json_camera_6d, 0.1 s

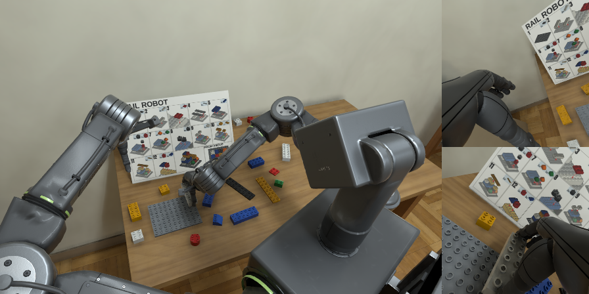R -111 154 947, -19 72 66, -36 -68 64, 81, tips 13 -16 100, 17 89 104, 3 88 105, -11 83 102, -24 83 88. L -256 26 688, -4 77 64, 65 51 -57, 81, tips 13 10 103, 18 -89 104, 3 -90 105, -11 -90 102, -24 -88 86. Base. Camera 789, 4 -76 -64
{"right": {"position": [-0.111, 0.154, 0.947], "rotation": [-0.913, 0.119, -0.390, -0.362, -0.679, 0.639], "gripper": 0.081, "thumb": [0.013, -0.016, 0.100], "index": [0.017, 0.089, 0.104], "middle": [0.003, 0.088, 0.105], "ring": [-0.011, 0.083, 0.102], "little": [-0.024, 0.083, 0.088]}, "left": {"position": [-0.256, 0.026, 0.688], "rotation": [0.760, -0.393, 0.518, 0.649, 0.509, -0.565], "gripper": 0.081, "thumb": [0.013, 0.010, 0.103], "index": [0.018, -0.089, 0.104], "middle": [0.003, -0.090, 0.105], "ring": [-0.011, -0.090, 0.102], "little": [-0.024, -0.088, 0.086]}, "base": [0.000, 0.000, 0.000]}

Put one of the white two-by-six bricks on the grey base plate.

{"right": {"position": [-0.175, 0.189, 0.910], "rotation": [-0.909, 0.102, -0.405, -0.360, -0.683, 0.635], "gripper": 0.077, "thumb": [0.011, -0.009, 0.102], "index": [0.017, 0.081, 0.107], "middle": [0.004, 0.081, 0.106], "ring": [-0.011, 0.083, 0.102], "little": [-0.024, 0.084, 0.088]}, "left": {"position": [-0.256, 0.026, 0.688], "rotation": [0.760, -0.392, 0.518, 0.649, 0.509, -0.566], "gripper": 0.081, "thumb": [0.013, 0.010, 0.103], "index": [0.018, -0.089, 0.104], "middle": [0.003, -0.090, 0.105], "ring": [-0.011, -0.090, 0.102], "little": [-0.024, -0.088, 0.086]}, "base": [0.000, 0.000, 0.000]}
